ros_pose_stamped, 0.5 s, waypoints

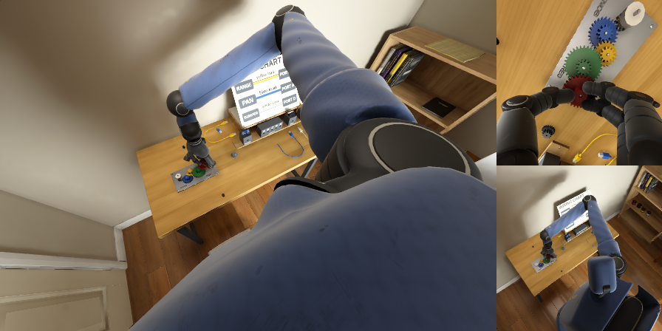R 621 -184 60, 2 1 -100, 95 32 2, 11, tips 0 -19 158, 15 14 160, -15 14 160. Base. Camera 110 -52 799, 40 -34 -85, -65 -76 0
pose: {position: {x: 0.6206, y: -0.1843, z: 0.0604}, orientation: {x: 0.584, y: 0.811, z: 0.010, w: 0.008}}
gripper: {position: 0.0107}
thumb: {thumb_x: 0.0000, thumb_y: -0.0188, thumb_z: 0.1582}
index: {index_x: 0.0152, index_y: 0.0144, index_z: 0.1600}
middle: {middle_x: -0.0152, middle_y: 0.0143, middle_z: 0.1600}
base: {forward: 0.0000, left: 0.0000, turn_left: 0.000}

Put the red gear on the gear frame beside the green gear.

pose: {position: {x: 0.6202, y: -0.1842, z: 0.0487}, orientation: {x: 0.584, y: 0.812, z: 0.010, w: 0.008}}
gripper: {position: 0.0000}
thumb: {thumb_x: 0.0000, thumb_y: -0.0147, thumb_z: 0.1573}
index: {index_x: 0.0152, index_y: 0.0114, index_z: 0.1591}
middle: {middle_x: -0.0152, middle_y: 0.0105, middle_z: 0.1585}
